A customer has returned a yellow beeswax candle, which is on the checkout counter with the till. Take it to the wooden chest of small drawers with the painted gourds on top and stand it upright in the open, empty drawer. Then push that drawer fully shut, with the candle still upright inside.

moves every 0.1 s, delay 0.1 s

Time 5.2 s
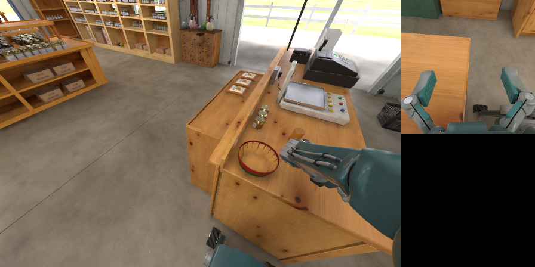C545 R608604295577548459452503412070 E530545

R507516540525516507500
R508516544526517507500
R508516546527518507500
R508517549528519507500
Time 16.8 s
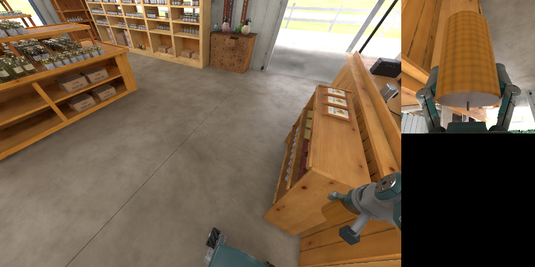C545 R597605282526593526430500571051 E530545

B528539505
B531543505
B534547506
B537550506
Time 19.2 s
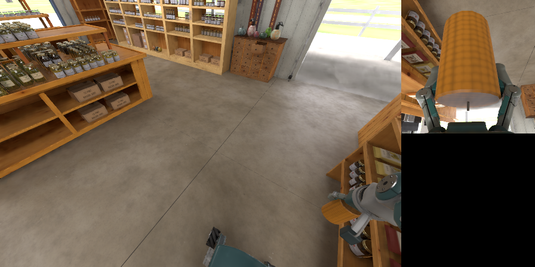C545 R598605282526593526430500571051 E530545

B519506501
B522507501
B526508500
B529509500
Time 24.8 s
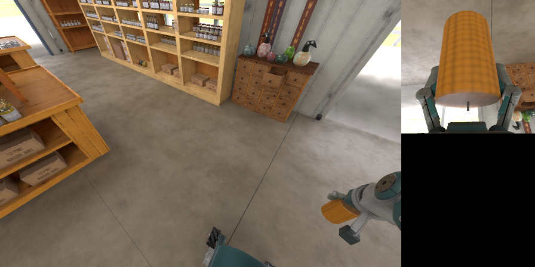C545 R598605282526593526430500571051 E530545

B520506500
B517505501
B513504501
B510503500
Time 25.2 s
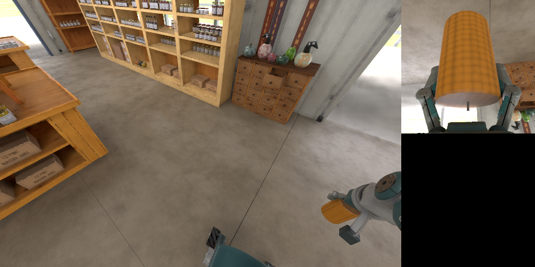C545 R598605282526593526430500571051 E530545

B507502500
B504501500
hold
hold
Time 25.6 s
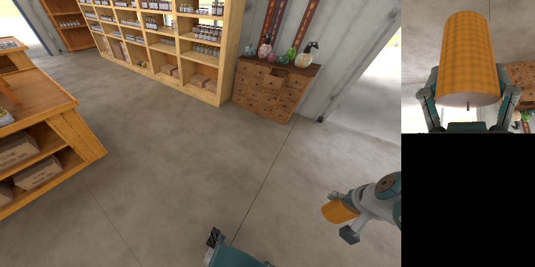C545 R598605282526593526430500571051 E530545

E498500
E481498
E452495
E421492
E403490
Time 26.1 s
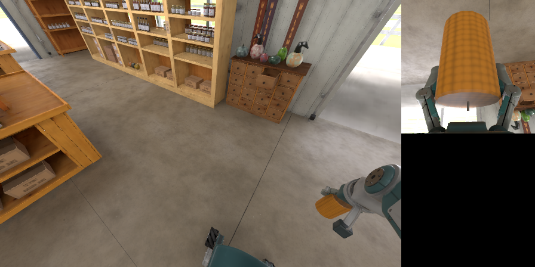C544 R591605293523593529422500563051 E523544

E406491
E429493
hold
hold
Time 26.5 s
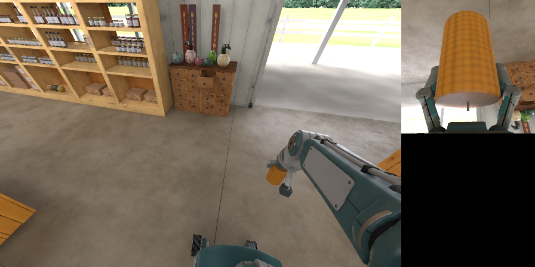C542 R559606322511593535405500530051 E502542

hold
hold
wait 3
B501500500
B503501500
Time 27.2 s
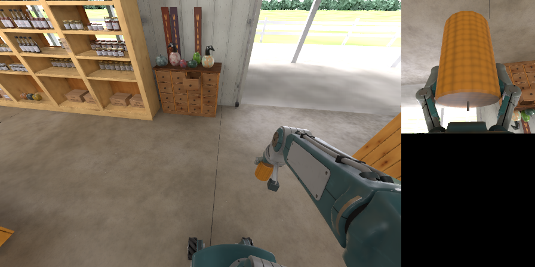C542 R556606325510593536404500527051 E500542

B506502500
B510504499
B514505499
B517506499
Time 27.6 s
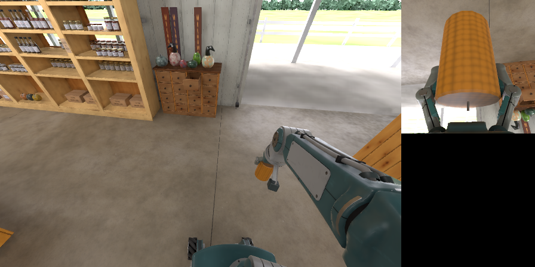C542 R556606325510593536404500526051 E500542

B519507499
B522508498
B526509498
B529510498
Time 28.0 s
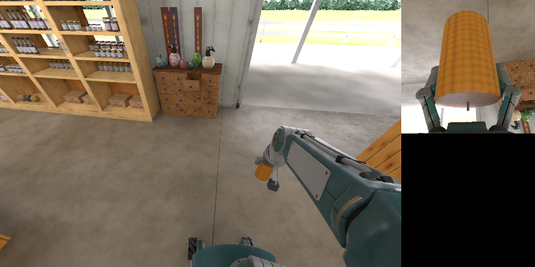C542 R556606325510593536404500527051 E500542

B532511498
B535512498
B537513498
B540514497
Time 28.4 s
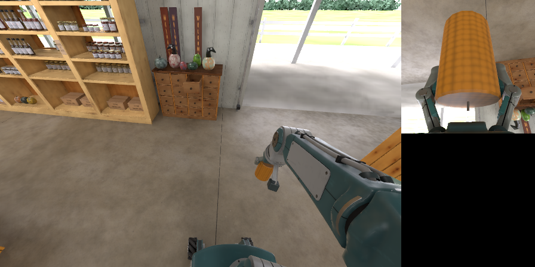C542 R556606325510593536404500527051 E500542

B543515497
B546516497
B548517497
B550518497
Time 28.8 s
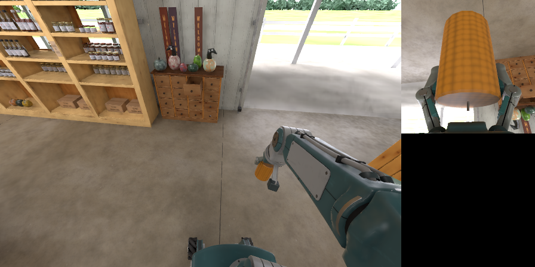C542 R556606325510593536404500527051 E500542

B553519497
B555519496
B557520496
B559520496
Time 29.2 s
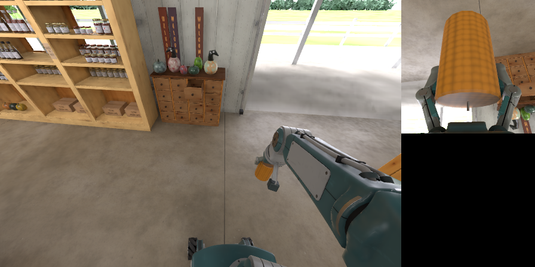C542 R556606325510593536404500527051 E500542

B561521496
B562522496
B564523496
B565523496
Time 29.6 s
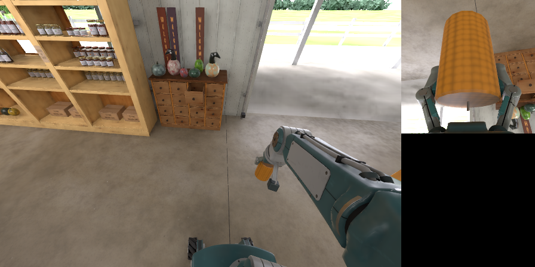C542 R556606325510593536404500527051 E500542

B567523496
B568523496
B569524496
B569524495
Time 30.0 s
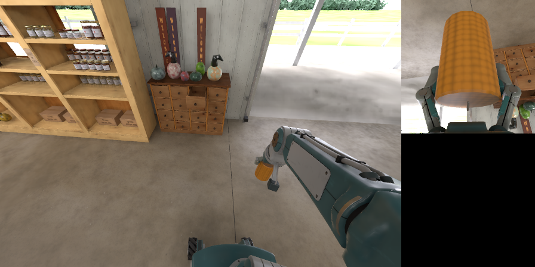C542 R556606325510593536404500527051 E500542

B570524495
B571525495
B571525496
B571525496
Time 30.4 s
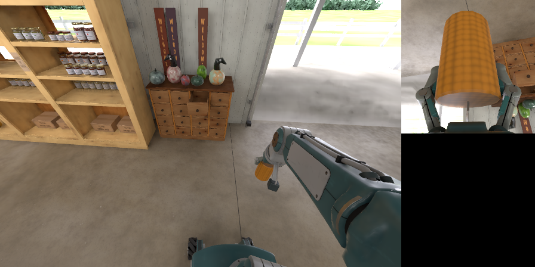C542 R556606325510593536404500526051 E500542

B571525495
B571525495
B571524495
B570524496
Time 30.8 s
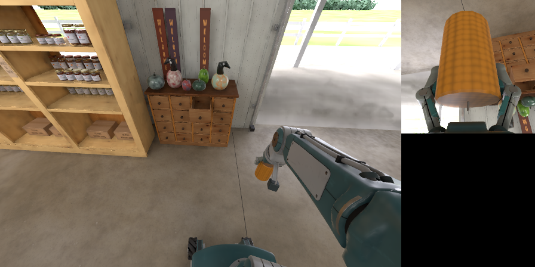C542 R556606325510593536404500527051 E500542

B570524496
B569524495
B568524495
B567524496
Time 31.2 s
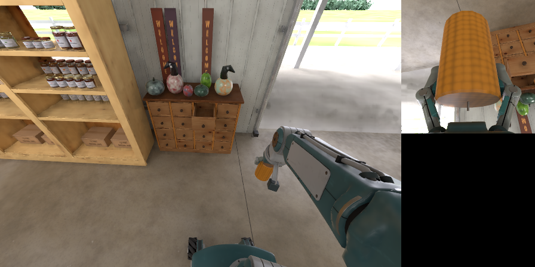C542 R556606325510593536404500527051 E500542

B566523496
B565522496
B563522496
B562522496
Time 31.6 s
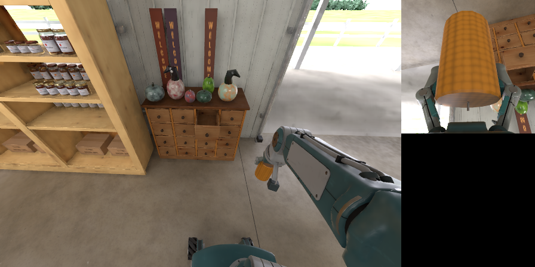C542 R556606325510593536404500527051 E500542

B560521496
B558520496
B556520496
B554519497
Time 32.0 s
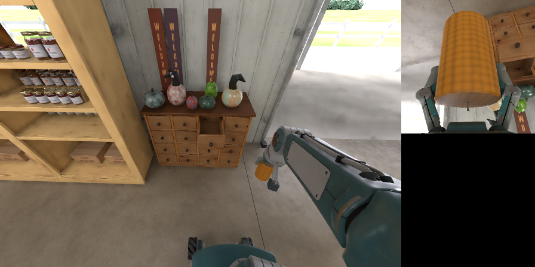C542 R556606325510593536404500527051 E500542

B552518497
B549517497
B547516497
B544516497
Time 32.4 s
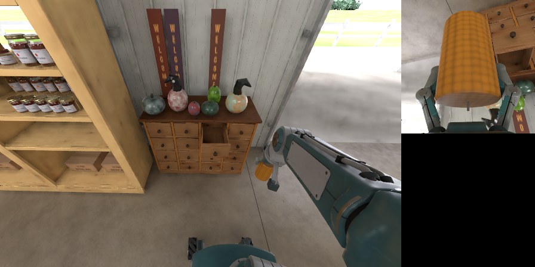C542 R556606325510593536404500527051 E500542

B542515497
B539514497
B536512498
B533511498
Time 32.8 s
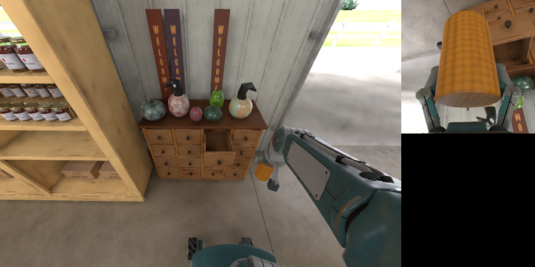C542 R556606325510593536404500527051 E500542

B531510498
B528510498
B524509498
B521508499
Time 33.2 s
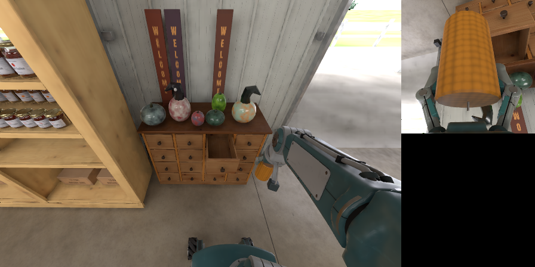C542 R556606325510593536404500527051 E500542

B518506499
B515505499
B511504499
B508503499
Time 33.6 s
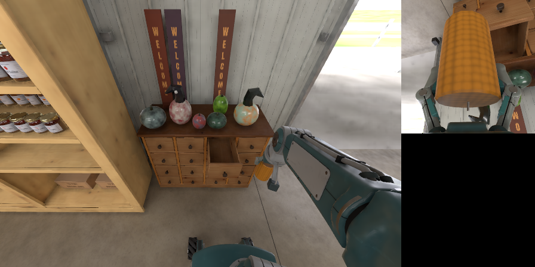C542 R556606325510593536404500527051 E500542

B505502500
hold
hold
R501499500
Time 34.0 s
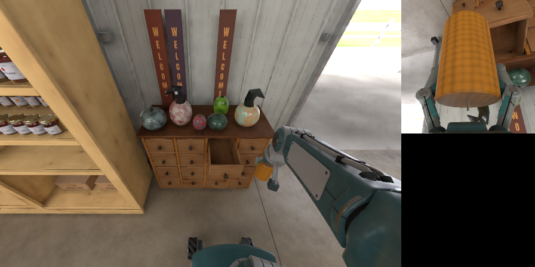C542 R556606325510593536404500527051 E500542

R499502507
R497506515500499500500
R495512525500497500500
R494517534500497500500
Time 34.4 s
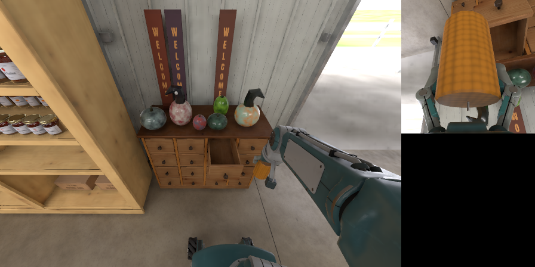C542 R555608330510593536403500525051 E500542

R492520541500497500500
R491522544501496500500
R490523545501496500500
R490522545501496501500
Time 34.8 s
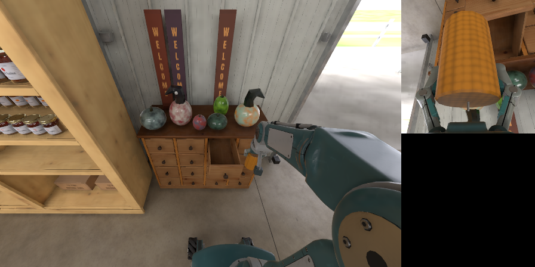C542 R551619348508593536402500520051 E500542

R491522545501496501500
R491522545501496500500
R491522545500497500500
R490522545500497500500
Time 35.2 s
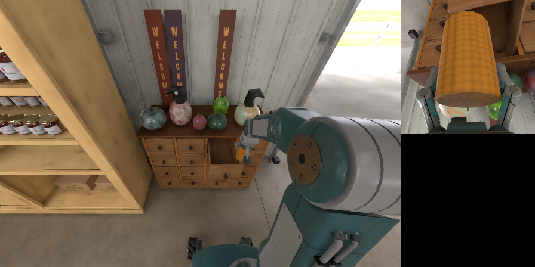C542 R546631371505593536401500514051 E500542

R490522545501496500500
R491521544501496500500
R491521544501496500500
R491522545501496500500
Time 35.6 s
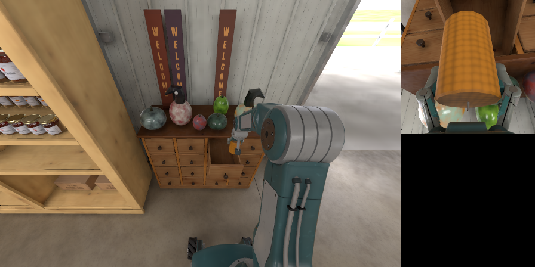C542 R542640388504593536400500509051 E500542

R491524544501496500500
R491527541501497501500
R493532535501497501500
R495536528
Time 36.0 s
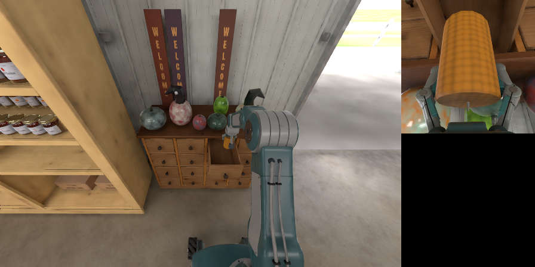C542 R538653407501593537400500504051 E500542

R496540520501499500500
R498543512501499500500
R500545506
R501545502
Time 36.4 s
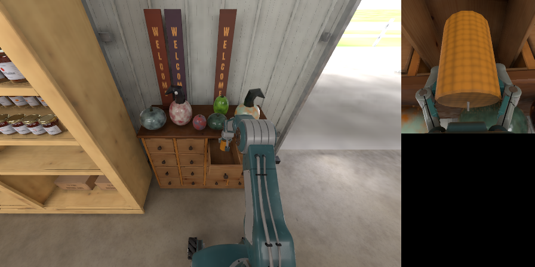C542 R536672415500593537400500502051 E500542

R501545500
R501545500500500500500
R501540500
R501532499
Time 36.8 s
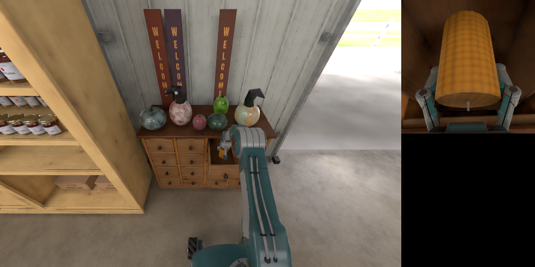C542 R536693416500593537400500502051 E500542

R501522499
R500515499
R500511499
R500508499
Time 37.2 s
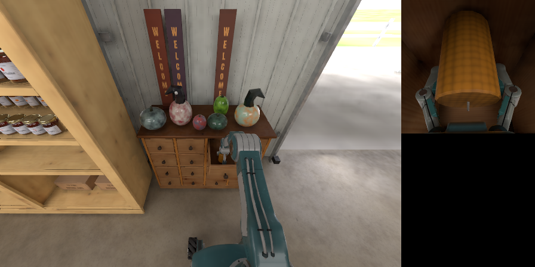C542 R536703416500593537400500502051 E500542

R501503499
hold
hold
R501503499500500500519
hold
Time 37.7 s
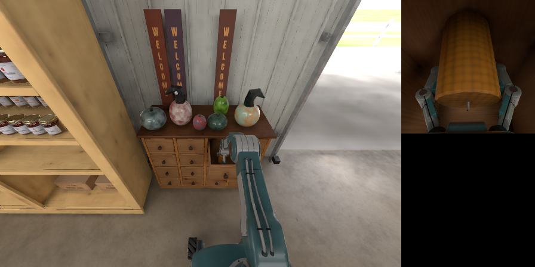C542 R536705416501593537400500502053 E500542

hold
hold
hold
hold
hold
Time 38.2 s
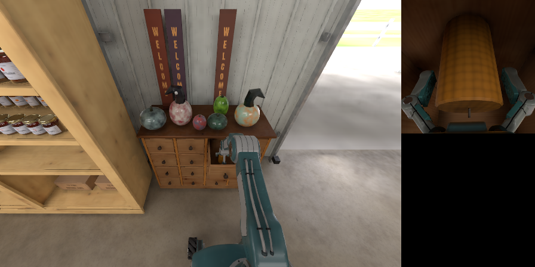C542 R536705416501593537400500502070 E500542

hold
hold
R500498499
R501497499
R501496499
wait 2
R500499499
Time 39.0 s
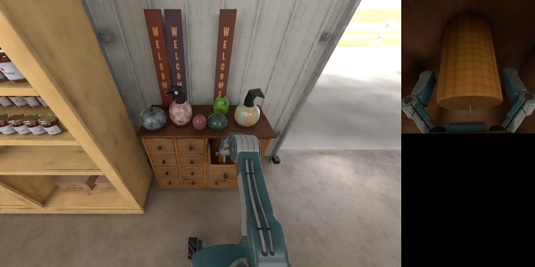C542 R536705416501593537400500502070 E500542

R500498499
R500491499
R500481500
R501469500
R501459500
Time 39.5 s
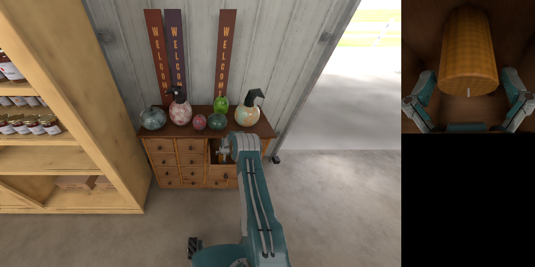C542 R536698416501593537400500502070 E500542

R500451500
R500449497500500500460
R500452487500500500460
R500460475500500500460
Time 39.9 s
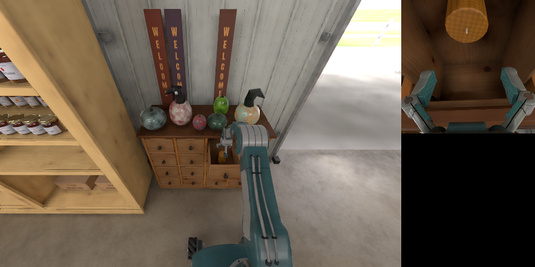C542 R536675412501593538400500502053 E500542

R500475462500500500460
R500488452500500500460
R500495448500500500475
R500496447501500500500
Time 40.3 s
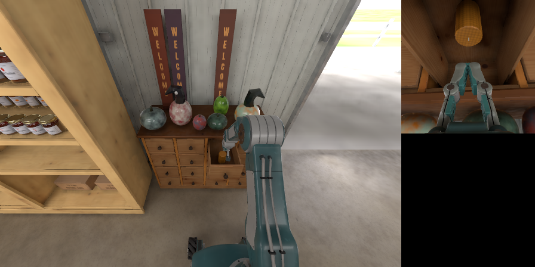C542 R536670391501592539400500502000 E500542

R501497447
R501496448
R500497448500500500500
R500500448501500500500
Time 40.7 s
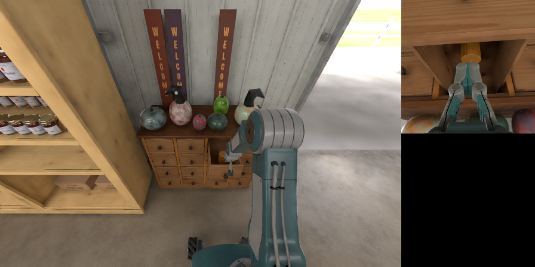C542 R536669371501592539400500502000 E500542

R500512453
R500525461502500500500
R500537474502500500500
R501544487502500500500
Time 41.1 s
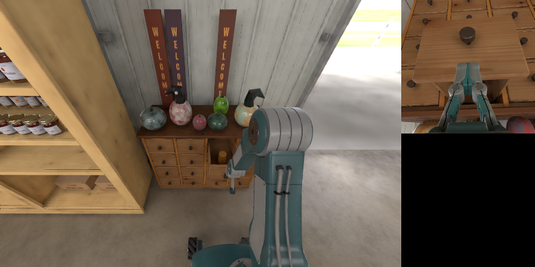C542 R536679355501591542400500502000 E500542

R501544495502500500500
R501539498502500500500
R500528499502500500500
R500517499
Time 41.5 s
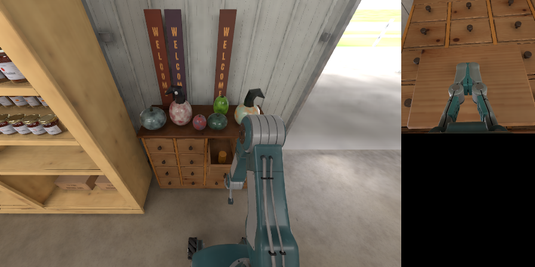C542 R536698354501589545400500502000 E500542

R500507499
hold
hold
R501499505
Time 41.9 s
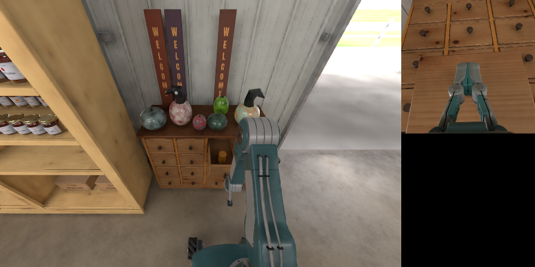C542 R536699354501589545400500502000 E500542

R501499511501500500500
R501499515
R501499516501500500500
R501499517
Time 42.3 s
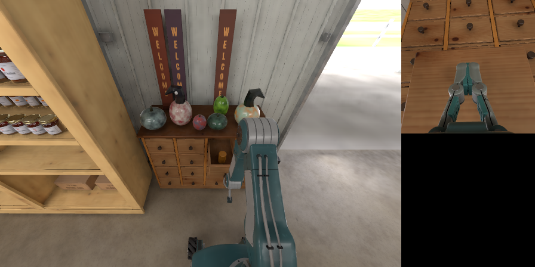C542 R536699360501589546400500502000 E500542

R501499518501500500500
R501499521
R501499525501500500500
R501499532502500500500
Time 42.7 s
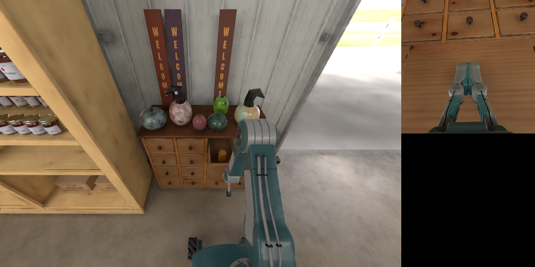C542 R536700370501588547400500501000 E500542

R501498536
R501498539502500500500
R501498539
R500498539502500500500
